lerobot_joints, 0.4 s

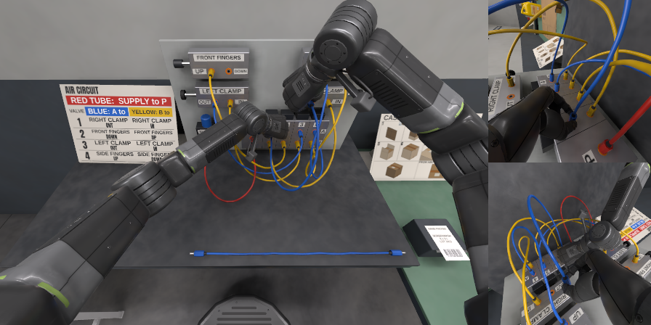R joints 81 33 -58 103 61 -99 -59, 534 -171 336, 67 -47 -57, 0 77 -64, 2, tips 14 34 124, 17 59 126, 7 45 63, -10 43 56, -22 42 50. L joints 63 0 -61 60 45 -48 -58, 639 -101 141, 72 9 -69, 2 99 14, 1, tips 14 -36 124, 17 -58 126, 7 -45 63, -10 -43 56, -22 -42 51. Torso joints 379. Base. Head 0 48. Camera 69 -1 619, 67 0 -74, 0 -100 0
{"right_j1.pos": 81.5, "right_j2.pos": 33.1, "right_j3.pos": -57.7, "right_j4.pos": 102.7, "right_j5.pos": 60.7, "right_j6.pos": -98.7, "right_j7.pos": -59.4, "right_grip.pos": 3, "right_thumb_x.pos": 14.0, "right_thumb_y.pos": 34.5, "right_thumb_z.pos": 124.4, "right_index_x.pos": 16.6, "right_index_y.pos": 58.8, "right_index_z.pos": 125.8, "right_middle_x.pos": 6.8, "right_middle_y.pos": 45.1, "right_middle_z.pos": 62.8, "right_ring_x.pos": -9.8, "right_ring_y.pos": 42.6, "right_ring_z.pos": 55.6, "right_little_x.pos": -22.2, "right_little_y.pos": 42.3, "right_little_z.pos": 50.3, "left_j1.pos": 63.1, "left_j2.pos": -0.1, "left_j3.pos": -61.1, "left_j4.pos": 59.7, "left_j5.pos": 45.2, "left_j6.pos": -48.4, "left_j7.pos": -57.9, "left_grip.pos": 1, "left_thumb_x.pos": 14.1, "left_thumb_y.pos": -35.9, "left_thumb_z.pos": 123.8, "left_index_x.pos": 16.6, "left_index_y.pos": -58.2, "left_index_z.pos": 125.7, "left_middle_x.pos": 6.6, "left_middle_y.pos": -45.0, "left_middle_z.pos": 62.9, "left_ring_x.pos": -10.1, "left_ring_y.pos": -42.8, "left_ring_z.pos": 55.5, "left_little_x.pos": -21.9, "left_little_y.pos": -42.0, "left_little_z.pos": 50.9, "t1.pos": 378.8, "forward.pos": 0.0, "left.pos": 0.0, "turn_left.pos": 0.0, "pan.pos": 0.0, "tilt.pos": 48.0}

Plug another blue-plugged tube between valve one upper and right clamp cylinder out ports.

{"right_j1.pos": 81.5, "right_j2.pos": 33.1, "right_j3.pos": -57.7, "right_j4.pos": 102.3, "right_j5.pos": 60.7, "right_j6.pos": -98.5, "right_j7.pos": -59.6, "right_grip.pos": 0, "right_thumb_x.pos": 16.4, "right_thumb_y.pos": 47.6, "right_thumb_z.pos": 120.4, "right_index_x.pos": 18.4, "right_index_y.pos": 45.1, "right_index_z.pos": 120.7, "right_middle_x.pos": 6.7, "right_middle_y.pos": 44.9, "right_middle_z.pos": 63.4, "right_ring_x.pos": -9.9, "right_ring_y.pos": 42.5, "right_ring_z.pos": 55.8, "right_little_x.pos": -21.8, "right_little_y.pos": 42.3, "right_little_z.pos": 50.1, "left_j1.pos": 64.4, "left_j2.pos": -1.5, "left_j3.pos": -60.5, "left_j4.pos": 54.8, "left_j5.pos": 47.2, "left_j6.pos": -46.5, "left_j7.pos": -61.4, "left_grip.pos": 0, "left_thumb_x.pos": 20.9, "left_thumb_y.pos": -75.9, "left_thumb_z.pos": 101.9, "left_index_x.pos": 24.1, "left_index_y.pos": -18.6, "left_index_z.pos": 100.5, "left_middle_x.pos": 6.5, "left_middle_y.pos": -45.0, "left_middle_z.pos": 63.0, "left_ring_x.pos": -10.6, "left_ring_y.pos": -42.4, "left_ring_z.pos": 55.9, "left_little_x.pos": -22.1, "left_little_y.pos": -41.9, "left_little_z.pos": 51.3, "t1.pos": 378.9, "forward.pos": 0.1, "left.pos": 0.0, "turn_left.pos": 0.0, "pan.pos": 0.0, "tilt.pos": 48.0}
